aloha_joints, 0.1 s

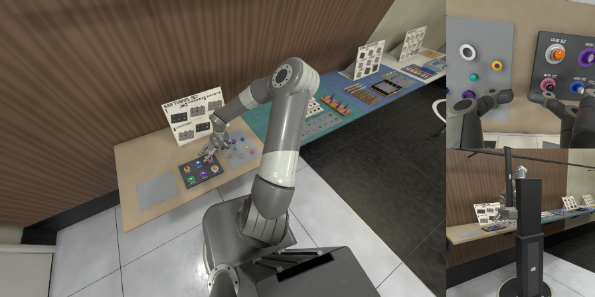R joints 35 48 43 115 -63 45 -74, 540 7 71, 0 2 -100, -24 97 2, 24, tips 0 -25 158, 30 124 157, 0 22 160, -30 124 157. Torso joints 862. Base. Camera 9 137 871, 55 -16 -82, -28 -96 0
[0.620, 0.830, 0.752, 2.012, -1.102, 0.783, -1.296, 0.16, 0.000, -0.025, 0.158, 0.030, 0.124, 0.157, 0.000, 0.022, 0.160, -0.030, 0.124, 0.157, 0.862, 0.000, 0.000, 0.000]

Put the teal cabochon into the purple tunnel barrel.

[0.709, 0.848, 0.752, 1.979, -1.101, 0.806, -1.458, 0.16, 0.000, -0.025, 0.158, 0.030, 0.124, 0.158, 0.000, 0.022, 0.160, -0.030, 0.125, 0.157, 0.862, 0.000, 0.000, 0.000]
